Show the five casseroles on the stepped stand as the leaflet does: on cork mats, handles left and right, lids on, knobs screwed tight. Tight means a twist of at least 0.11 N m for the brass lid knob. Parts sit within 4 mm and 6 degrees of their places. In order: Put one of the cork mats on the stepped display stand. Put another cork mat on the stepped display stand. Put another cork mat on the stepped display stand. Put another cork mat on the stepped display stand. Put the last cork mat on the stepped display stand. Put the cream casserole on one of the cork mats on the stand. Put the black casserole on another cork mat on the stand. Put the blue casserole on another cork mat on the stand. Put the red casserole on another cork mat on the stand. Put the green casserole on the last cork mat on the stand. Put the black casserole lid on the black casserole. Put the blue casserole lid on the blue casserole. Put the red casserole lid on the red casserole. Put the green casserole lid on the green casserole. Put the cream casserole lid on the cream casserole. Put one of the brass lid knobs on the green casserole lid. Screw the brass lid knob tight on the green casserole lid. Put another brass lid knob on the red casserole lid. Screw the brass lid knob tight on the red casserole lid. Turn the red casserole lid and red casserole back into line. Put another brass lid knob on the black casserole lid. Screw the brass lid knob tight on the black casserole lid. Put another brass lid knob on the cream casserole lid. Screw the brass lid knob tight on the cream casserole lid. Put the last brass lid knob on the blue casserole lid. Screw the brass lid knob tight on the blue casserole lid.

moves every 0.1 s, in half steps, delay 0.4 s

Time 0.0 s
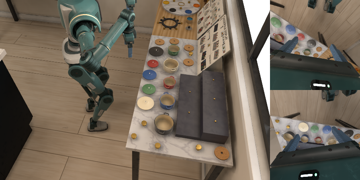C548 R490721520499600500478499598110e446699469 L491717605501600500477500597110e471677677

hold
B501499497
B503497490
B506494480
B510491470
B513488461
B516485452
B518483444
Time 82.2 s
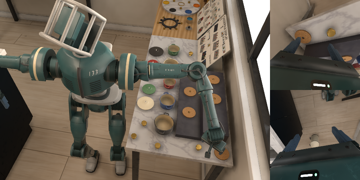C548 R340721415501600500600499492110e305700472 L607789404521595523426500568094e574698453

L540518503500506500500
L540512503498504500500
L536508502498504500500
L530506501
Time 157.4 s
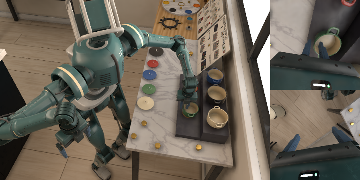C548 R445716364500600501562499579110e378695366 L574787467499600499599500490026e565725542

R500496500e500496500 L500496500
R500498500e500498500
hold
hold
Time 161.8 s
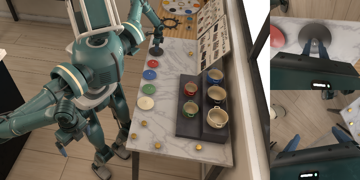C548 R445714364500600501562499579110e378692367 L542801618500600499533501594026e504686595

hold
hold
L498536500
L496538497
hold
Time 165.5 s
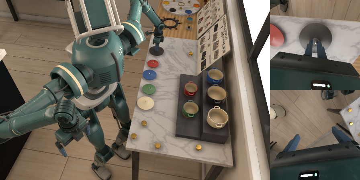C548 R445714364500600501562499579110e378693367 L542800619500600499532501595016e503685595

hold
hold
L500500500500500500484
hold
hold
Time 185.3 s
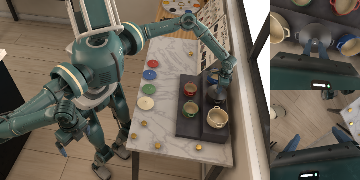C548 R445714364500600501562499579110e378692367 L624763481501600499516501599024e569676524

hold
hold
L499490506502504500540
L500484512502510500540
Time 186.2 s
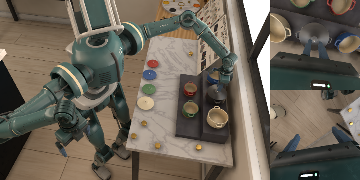C548 R445714364500600501562499579110e378692367 L623758482501600500520500598024e569674525

L500502535500536500540
L502502537500536500540
L502500535500536500540
L500498535500536500534
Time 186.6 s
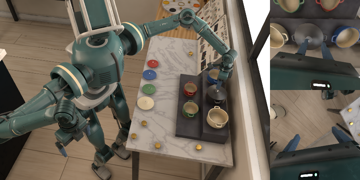C548 R445714364500600501562499579110e378692367 L624757487500600499540500591049e568674531

L500498535500536500500
L500500535500536500500
L500500535500536500500
L502500535500536500500
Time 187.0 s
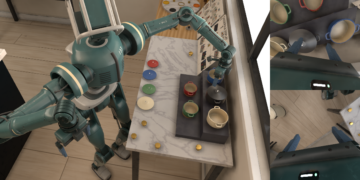C548 R445714364500600501562499579110e378692367 L624757495500600499564501577085e567675537

L504500535500536500500
L508502534500536500500
L511502530500534500500
L511504528502536500500
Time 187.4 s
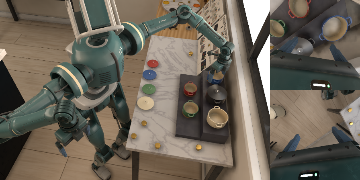C548 R445714364500600501562499579110e378692367 L623757503500600499583501556110e565677544

L511504528502536500500
L511504528500536500500
L511502528500534500500
L509502528500532500500
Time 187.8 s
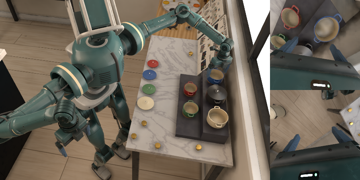C548 R445714364500600501562499579110e378692367 L625757510500600499595501532110e564679548

L510502524500528498500
L509504520500522498500e500498500
L510502514500518500500e501494494
Re498498502 L507500507500510500500e501494492
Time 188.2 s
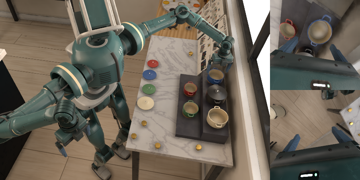C548 R445714364500600501562499579110e378692367 L627758517499600499600501504110e564681550

L502502502500504500500e501494494
L500500502500502500500
L500498500
hold
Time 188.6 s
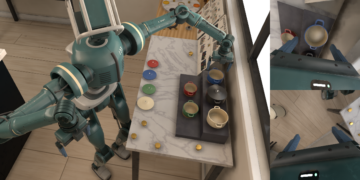C548 R445714364500600501562499579110e378692367 L629759521500600499599500486110e564681550

hold
L500508500
L500518500
L502528500
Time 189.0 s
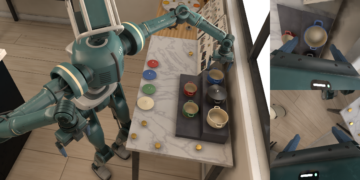C548 R445714364500600501562499579110e378692367 L629759522499600499599501484110e564680550

L502536500e508508487
Re502504498 L502542500e509506481
L500542500e509510483
L502534500e506512487
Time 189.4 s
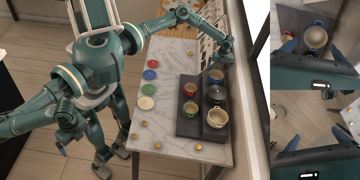C548 R445714364500600501562499579110e378692367 L629761522499600499599501484110e564681549

R500500500e500500500 L502526500e506508489
L500518500e503504492
L498508498e503500494
L500504500
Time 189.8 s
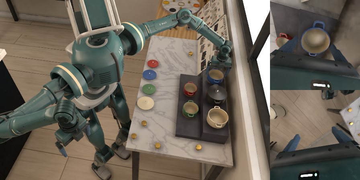C548 R445714364500600501562499579110e378692367 L630770522499600499599501484110e566683546

hold
hold
hold
L498500500500500500497
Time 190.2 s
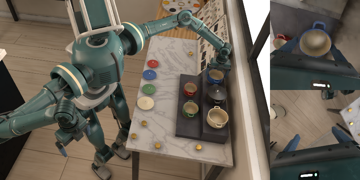C548 R445714364500600501562499579110e378692367 L630773522499600499599501484110e567684544

L496500499
L496500499500500500497
hold
L500500500500500500497
hold
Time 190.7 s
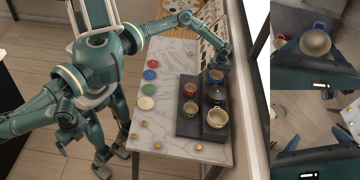C548 R445714364500600501562499579110e378692367 L629773522499600499599500484107e567684544

L500500500500500500497
hold
L500500500500500500497
hold
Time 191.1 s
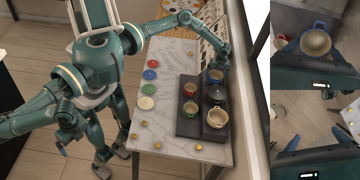C548 R445714364500600501562499579110e378692367 L629773522499600499599500484101e567684545

L500500502500500500497
L500500502500500500497
L500500500500500500497
L500500500500500500497
L500500500500500500512
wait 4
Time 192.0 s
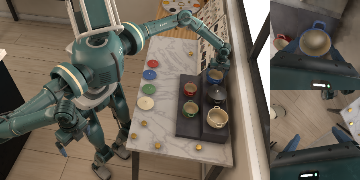C548 R445714364500600501562499579110e378692367 L629773522500600499599500484098e567684545

hold
L500494500
L500484500
L498468500
L492454497
L473456491
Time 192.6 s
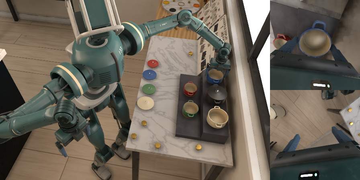C548 R445714364500600501562499579110e378692367 L629773522500600499599500484110e567684545

L445472487
L426488481
L418498480e471478542
L420504482
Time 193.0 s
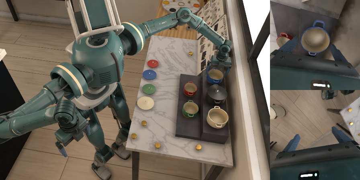C548 R445714364500600501562499579110e378692367 L628767521500600499599500484110e565681547

L422508481
L427516477
L436526473
L447538469
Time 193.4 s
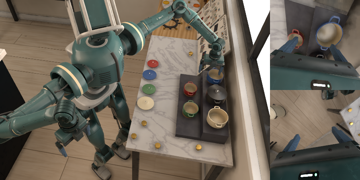C548 R445714365500600501562499579110e378693366 L614763518500600499599500484110e559675556

L457544468
L468542474
L483538483
L493528493
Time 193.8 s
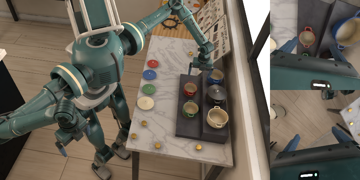C548 R445714365500600501562499579110e378693366 L598767513500600499599500484110e555674561

L498516498
L500508500
hold
hold
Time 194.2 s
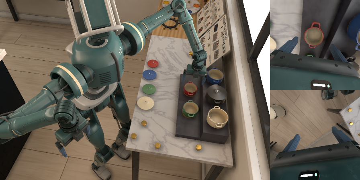C548 R445714364500600501562499579110e378693366 L591776507500600500599500484110e559674556

hold
L500508500500500500497
L500516502
L500524502
L500528502
